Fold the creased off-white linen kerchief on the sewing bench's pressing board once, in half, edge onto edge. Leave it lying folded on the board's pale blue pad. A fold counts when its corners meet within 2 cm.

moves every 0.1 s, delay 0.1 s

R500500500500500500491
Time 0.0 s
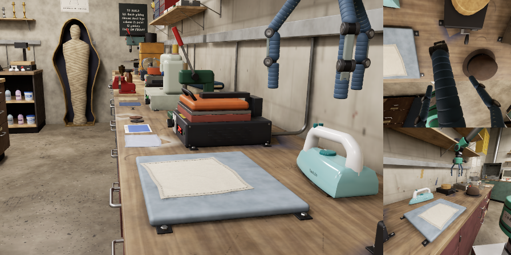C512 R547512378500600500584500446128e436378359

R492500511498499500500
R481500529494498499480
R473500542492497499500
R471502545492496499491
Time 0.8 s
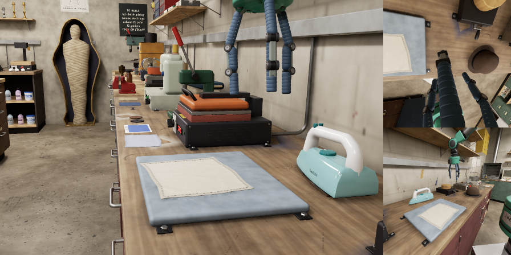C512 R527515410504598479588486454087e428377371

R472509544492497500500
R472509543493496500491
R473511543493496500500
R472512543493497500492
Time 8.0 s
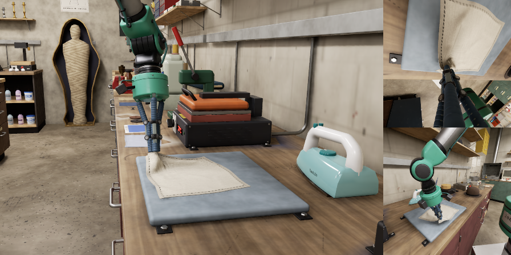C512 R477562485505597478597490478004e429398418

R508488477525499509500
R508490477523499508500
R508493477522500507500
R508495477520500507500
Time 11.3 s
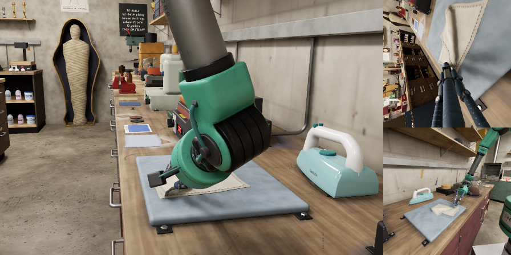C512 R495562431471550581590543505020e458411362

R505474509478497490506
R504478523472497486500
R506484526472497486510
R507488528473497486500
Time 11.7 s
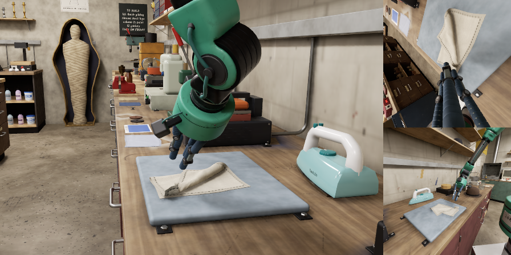C512 R497553438480580557596527496020e437394369

R506491529473497487516
R507494528474497487500
R507498527476497488500
R506500527477497488504
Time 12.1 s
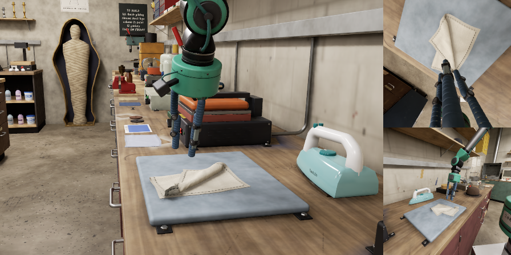C512 R500551450494597522600507494036e431388381

R506502526477498488500
R505504526476498488500
R505508526475497487500
R506512528473497486500
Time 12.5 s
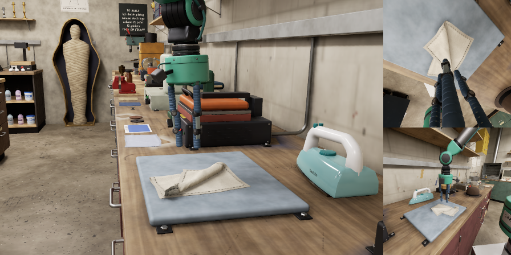C512 R502552462511599487599488499040e432392400

R506517526472497485500
R506521523472497485500
R504522517476498487500
R502521511483498491500
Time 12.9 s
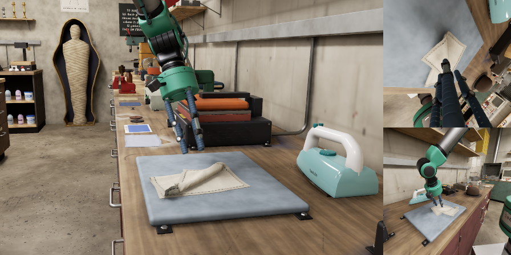C512 R504560472531582452595471511040e435410428

R501519505491499495500
R501517501
R500512500
hold
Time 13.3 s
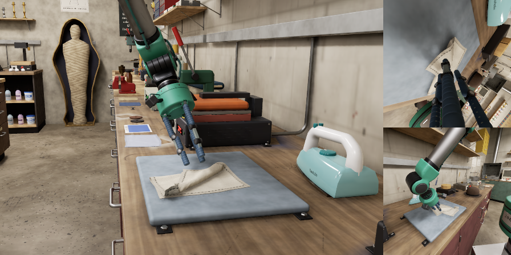C512 R505567474535577446594468515040e436418436

Re496507495
hold
hold
R500501499
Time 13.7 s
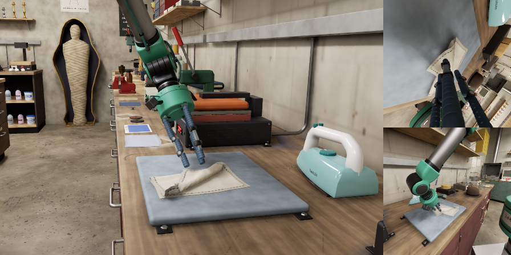C512 R505567474535577446594468515040e436419435

R500505499
R500509498
R500512499
R500511500500500500489
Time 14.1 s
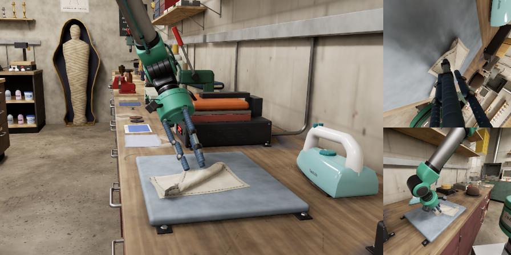C512 R505571473535577446594468515040e437421436

R499508502
R498507503500499500490
R498507504
R498507503500500500490
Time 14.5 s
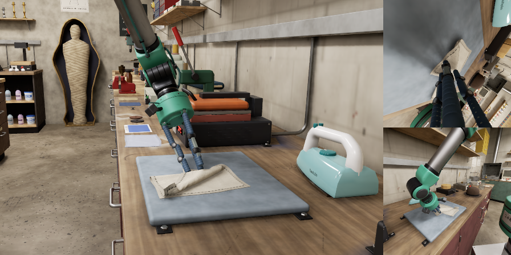C512 R504572474535576446594468515029e437422438

R498508503501500500490
R498509503501500500490
R498508502501500500490
Re498506500
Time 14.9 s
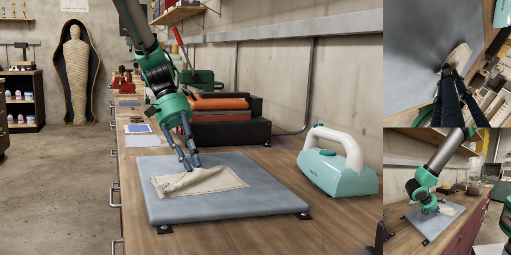C512 R504573476535576446593468515018e437423439

R499505499500500500490
R499505499500500500490
R499505499501500501490
R499505499501500501500
